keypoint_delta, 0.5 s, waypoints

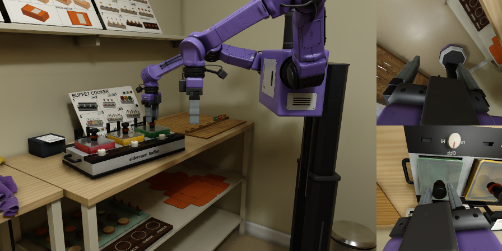R -170 319 1442, 0 100 1, -50 1 -87, 41. L 20 202 950, 0 100 0, 1 0 100, 94. Base. Camera 472, 0 24 97, 100 -1 0

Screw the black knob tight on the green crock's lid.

R501499499480501466520501535 L500500500 B500500500
